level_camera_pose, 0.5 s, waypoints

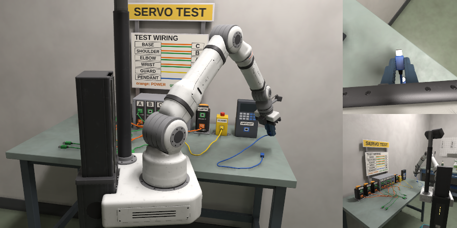R 486 452 1314, 37 90 23, 53 0 -85, 16. Base. Camera 557, 1 27 96, 100 -2 0
R622613579537590523553500415016 B500500500

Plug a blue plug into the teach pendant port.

R608612602518591537589500455000
